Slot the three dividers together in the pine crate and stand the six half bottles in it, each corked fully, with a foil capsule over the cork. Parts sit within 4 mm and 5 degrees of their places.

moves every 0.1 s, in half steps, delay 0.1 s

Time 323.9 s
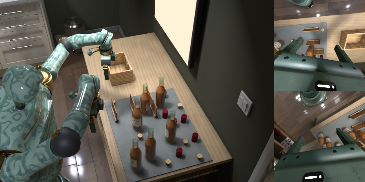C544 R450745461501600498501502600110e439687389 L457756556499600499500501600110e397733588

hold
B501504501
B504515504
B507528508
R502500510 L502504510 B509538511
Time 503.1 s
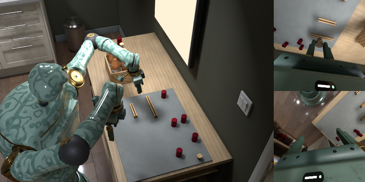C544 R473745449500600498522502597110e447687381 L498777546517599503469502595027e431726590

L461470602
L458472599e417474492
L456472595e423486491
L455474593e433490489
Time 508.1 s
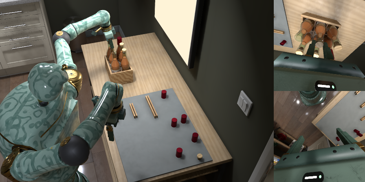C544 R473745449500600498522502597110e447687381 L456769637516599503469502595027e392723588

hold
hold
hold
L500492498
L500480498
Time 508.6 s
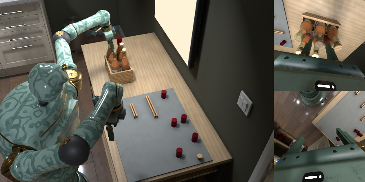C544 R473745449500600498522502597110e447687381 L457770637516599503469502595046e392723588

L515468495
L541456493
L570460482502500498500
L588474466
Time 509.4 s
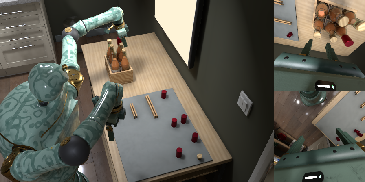C544 R473745449500600498522502597110e447687381 L480760628519598504469502595046e406719590

L585524428503500493507e540514505
L581528429501500494500
L579532429501500494500
L579540427
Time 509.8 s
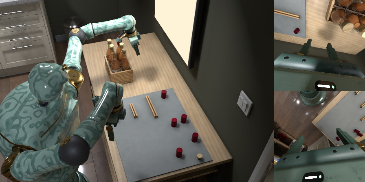C544 R473745449500600498522502597110e447687381 L498765613523597505469502595053e415721591

L577546430501502494500
L574552434501502494500
L572556437501500494500
L572560439503500493500
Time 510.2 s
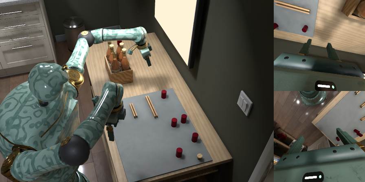C544 R473745449500600498522502597110e447687381 L515775598526596506470502595053e427726591

L572566445503500493500
L568574449501500494500
L558582459501500496500
L546590474501500496500
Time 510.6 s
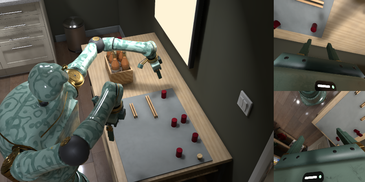C544 R473745449500600498522502597110e447687381 L531790586530595507470503595053e441735588

L534588486501500496500
L519576495
L508556499502500498500
L500536502
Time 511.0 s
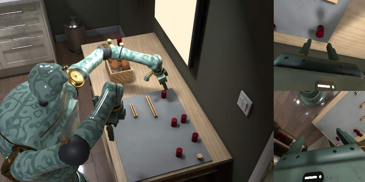C544 R473745449500600498522502597110e447687381 L539808581532595507470503595053e449743584

L496520503
hold
hold
hold
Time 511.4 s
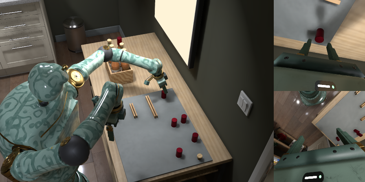C544 R473745449500600498522502597110e447687381 L539813581532594508470502595053e450745583

L502510498
L501522496502500498500
L501530496
L500530498
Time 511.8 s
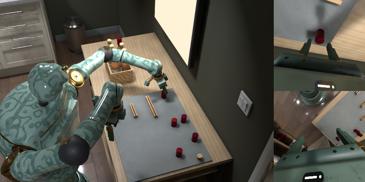C544 R473745449500600498522502597110e447687381 L539816581533594508470502595053e450746583

L498526498
L498518498
L498508500
hold
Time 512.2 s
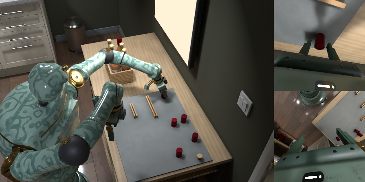C544 R473745449500600498522502597110e447687381 L539821581533594509470502595053e451748582

hold
L500498498500500500460
L500498498500500500460
L500500498500500500462
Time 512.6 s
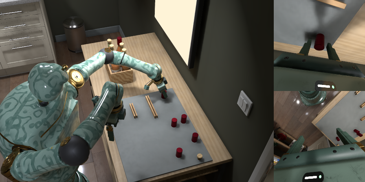C544 R473745449500600498522502597110e447687381 L539822581533594509470502595038e451748582

hold
L498496500
L498484500
L496468501
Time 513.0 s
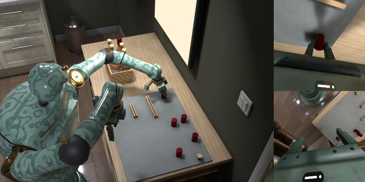C544 R473745449500600498522502597110e447687381 L539821581533594509470502595032e451748582

L483448509
L467434522
L452426537
L443424547
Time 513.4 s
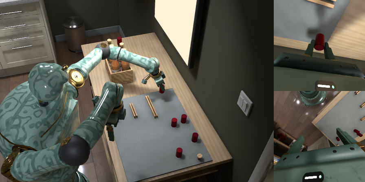C544 R473745449500600498522502597110e447687381 L534810584533594509470502595032e446742585

L441426557
L444430565e440454517
L445432569
L443432569
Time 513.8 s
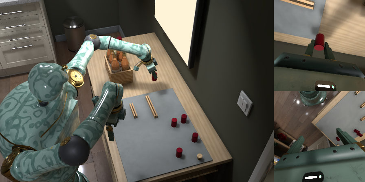C544 R473745449500600498522502597110e447687381 L522794596533594509470502595032e433730590

L443430571
L445430571
L443432571
L443434567
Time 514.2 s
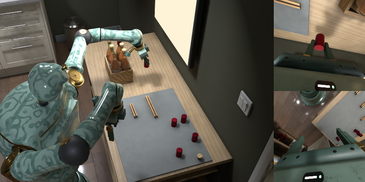C544 R473745449500600498522502597110e447687381 L510779611533594508470502595032e422723591

L440436565
L438438566
L438440566
L436440564e477494498
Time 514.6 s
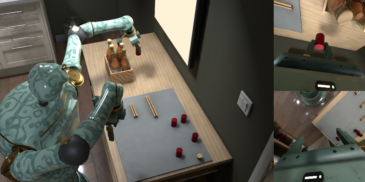C544 R473745449500600498522502597110e447687381 L498766626533594508470502595032e413718590

L429444559
L428450551
L430462541
L436476529
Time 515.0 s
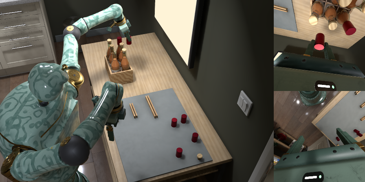C544 R473745449500600498522502597110e447687381 L483754638533594508470502595032e407716590

L450498517
L465518508
L484526503
L494522501
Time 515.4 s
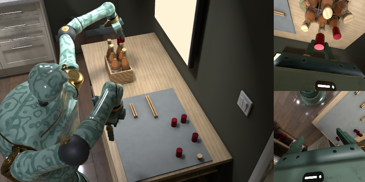C544 R473745449500600498522502597110e447687381 L473755641533594509470502595032e401716589

L500512498
hold
hold
hold
L496502503
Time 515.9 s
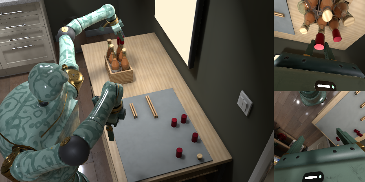C544 R473745449500600498522502597110e447687381 L473758641533594509470502595032e400717589

L494504503
L494506503
L498506502
L498508500
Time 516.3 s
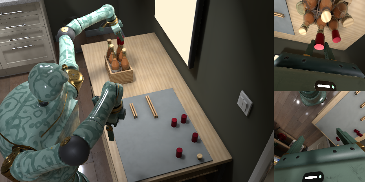C544 R473745449500600498522502597110e447687381 L472759642533594509470502595032e400717589

L500508500
hold
hold
hold
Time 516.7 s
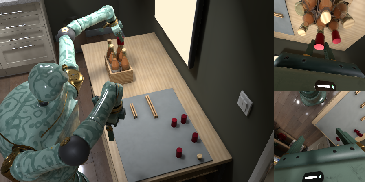C544 R473745449500600498522502597110e447687381 L472760642533594509470502595032e400718589

L498510498
L498522498
L498528500
L498530500
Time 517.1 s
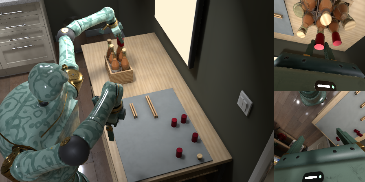C544 R473745449500600498522502597110e447687381 L472763642533594509470502595032e399719589

L498530500
L498528500
L498524500
L498516500500500500520
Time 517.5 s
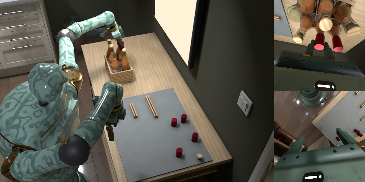C544 R473745449500600498522502597110e447687381 L472770642533594508470502595032e399721589

hold
hold
L500498498
L500496498
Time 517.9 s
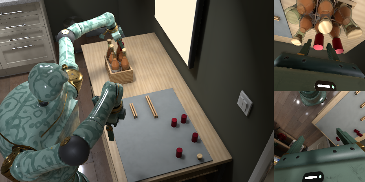C544 R473745449500600498522502597110e447687381 L472771642533594508470502595052e398722589

L502484500
L504468497
L510454488
L520446476
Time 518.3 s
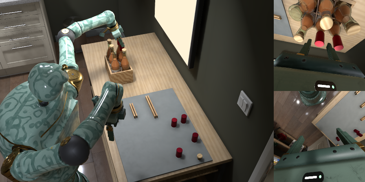C544 R473745449500600498522502597110e447687381 L473767641533594508470502595052e399720589

L536456453e508484499
L551474434
L563494420
L564510414
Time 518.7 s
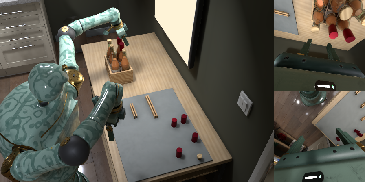C544 R473745449500600498522502597110e447687381 L482759630533594509470502595052e400716588

L561520410
L558524413
L560526412
L561530410e540508507
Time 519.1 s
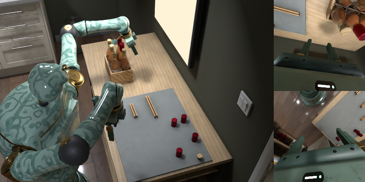C544 R473745449500600498522502597110e447687381 L495764612533594509469502595052e405714589

L561534410e548516508
L559536410e554520507
L557538409
L557538407
